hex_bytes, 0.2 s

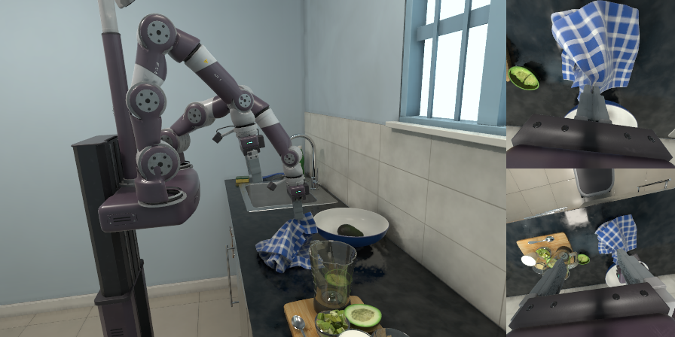R -9 242 922, 14 99 2, -14 0 99, 94. L 141 444 1069, 8 100 2, -9 -1 100, 4. Camera 1513, -1 24 97, 100 6 0

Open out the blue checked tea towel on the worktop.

80080080080080080000080990D7528037F07EAF1D
